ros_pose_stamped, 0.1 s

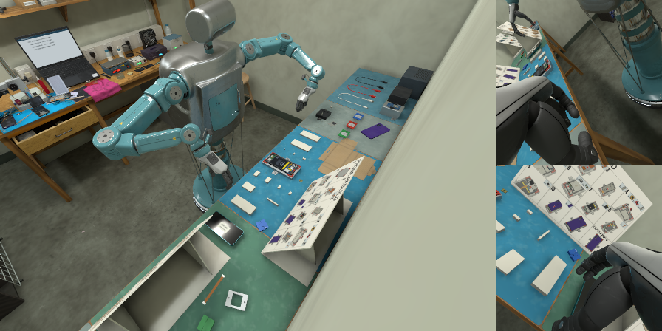R 411 -321 138, 0 0 -100, 100 0 0, 75, tips 15 2 124, 21 91 125, 4 92 125. L 365 405 64, 0 0 -100, 0 100 0, 14, tips 17 -26 107, 17 -67 108, 7 -43 74. Base. Camera 877 -686 846, -45 51 -73, 77 64 -2
right_pose: {position: {x: 0.4108, y: -0.3205, z: 0.1382}, orientation: {x: -0.707, y: -0.708, z: -0.001, w: 0.003}}
right_gripper: {position: 0.0745}
right_thumb: {thumb_x: 0.0148, thumb_y: 0.0020, thumb_z: 0.1242}
right_index: {index_x: 0.0212, index_y: 0.0914, index_z: 0.1254}
right_middle: {middle_x: 0.0041, middle_y: 0.0916, middle_z: 0.1251}
left_pose: {position: {x: 0.3655, y: 0.4052, z: 0.0642}, orientation: {x: 0.002, y: 1.000, z: -0.001, w: 0.002}}
left_gripper: {position: 0.0139}
left_thumb: {thumb_x: 0.0172, thumb_y: -0.0265, thumb_z: 0.1069}
left_index: {index_x: 0.0171, index_y: -0.0675, index_z: 0.1081}
left_middle: {middle_x: 0.0065, middle_y: -0.0432, middle_z: 0.0742}
base: {forward: 0.0000, left: 0.0000, turn_left: 0.000}

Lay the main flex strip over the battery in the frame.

right_pose: {position: {x: 0.4105, y: -0.3204, z: 0.1380}, orientation: {x: -0.707, y: -0.707, z: 0.000, w: 0.003}}
right_gripper: {position: 0.0744}
right_index: {index_x: 0.0212, index_y: 0.0916, index_z: 0.1253}
right_middle: {middle_x: 0.0042, middle_y: 0.0911, middle_z: 0.1251}
left_pose: {position: {x: 0.3655, y: 0.4051, z: 0.0644}, orientation: {x: 0.002, y: 1.000, z: 0.000, w: 0.002}}
left_gripper: {position: 0.0144}
left_thumb: {thumb_x: 0.0172, thumb_y: -0.0264, thumb_z: 0.1069}
left_index: {index_x: 0.0170, index_y: -0.0679, index_z: 0.1082}
left_middle: {middle_x: 0.0065, middle_y: -0.0432, middle_z: 0.0744}
base: {forward: 0.0016, left: -0.0027, turn_left: -0.006}
